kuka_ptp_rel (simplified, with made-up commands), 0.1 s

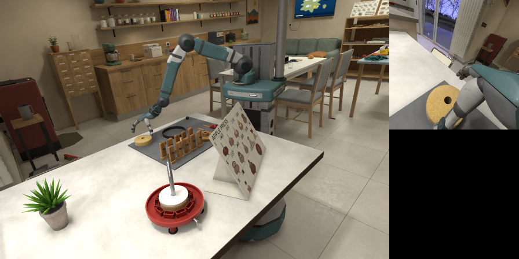R joints 49 58 99 -22 38, 501 -464 74, 44 6 -90, 19 -98 3, 96, tips 15 -22 118, 21 115 118, 4 116 120. Torso joints 728. Base. Camera 1317 580 656, -72 -56 -42, -58 81 -9

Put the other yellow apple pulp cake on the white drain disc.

PTP_REL {A1 0.00, A2 1.07, A3 -0.57, A4 -0.49, A5 0.00}
